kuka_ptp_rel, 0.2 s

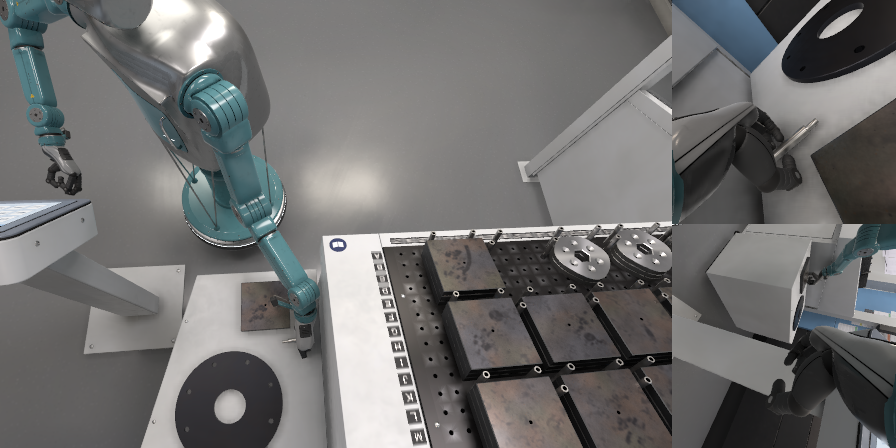R joints 39 59 -76 107 -29 -1 8, 458 -167 115, 80 17 -57, -21 98 0, 15, tips 17 26 106, 17 68 107, 6 44 74. L joints 19 14 76 66 15 -50 -34, 284 676 -4, 0 0 -100, -64 -77 0, 15, tips 17 -26 106, 17 -67 108, 6 -44 74. Torso joints 241. Base. Camera 369 722 1217, -34 -17 -92, -65 76 10

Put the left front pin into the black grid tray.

R: GRIP(15.2)
L: GRIP(11.1)
L: SET_thumb({thumb_x 0.8, thumb_y -4.4, thumb_z -0.5})
L: SET_index({index_x 0.3, index_y 3.5, index_z -0.1})
